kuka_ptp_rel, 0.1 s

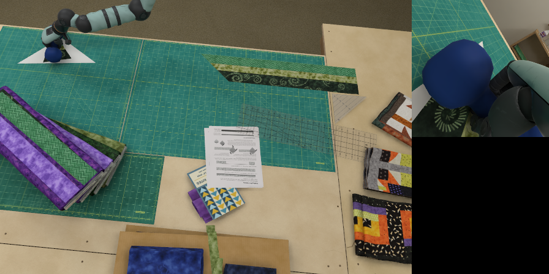R joints 59 22 78 41 -59 -34, 200 -560 19, -24 -7 -97, 29 -96 0, 0, tips 16 39 121, 21 54 124, 5 49 123, -12 58 122, -32 67 109. Torso joints 395. Base. Camera 1276 208 1296, -47 -1 -88, -9 99 4

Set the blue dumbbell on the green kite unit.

PTP_REL {A1 -0.18, A2 -0.06, A3 0.03, A4 0.18, A5 0.04, A6 0.00}
